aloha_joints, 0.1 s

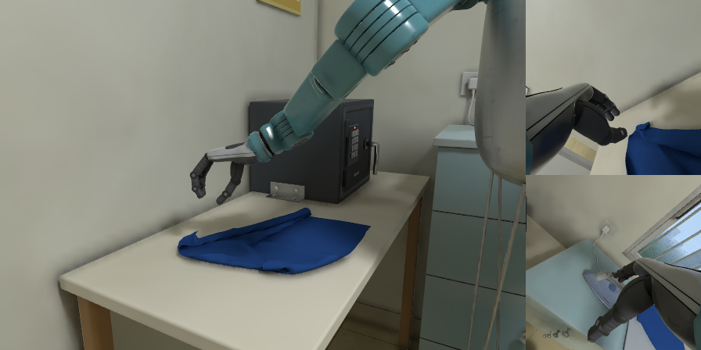R joints 120 1 -89 101 -101 93 -80, 402 76 1215, 0 0 -100, 100 0 0, 96, tips 15 -12 123, 21 106 124, 4 106 125. L joints -66 10 47 104 -13 -55 104, -151 664 871, -18 33 -93, 36 -85 -37, 26, tips 15 -26 125, 21 -67 125, 4 -67 125. Torso joints 384. Camera -757 176 1091, 84 50 -23, 51 -86 -1
[-1.151, 0.166, 0.827, 1.817, -0.236, -0.968, 1.818, 0.27, 0.015, -0.026, 0.125, 0.021, -0.067, 0.125, 0.004, -0.067, 0.125, 2.094, 0.020, -1.558, 1.765, -1.758, 1.617, -1.403, 1.00, 0.015, -0.012, 0.123, 0.021, 0.106, 0.124, 0.004, 0.106, 0.125, 0.384]

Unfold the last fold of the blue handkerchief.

[-1.178, 0.062, 0.962, 1.998, 0.015, -0.931, 1.475, 0.28, 0.015, -0.026, 0.125, 0.021, -0.067, 0.125, 0.004, -0.067, 0.125, 2.095, 0.021, -1.557, 1.765, -1.758, 1.617, -1.404, 1.00, 0.015, -0.012, 0.123, 0.021, 0.106, 0.124, 0.004, 0.106, 0.125, 0.383]
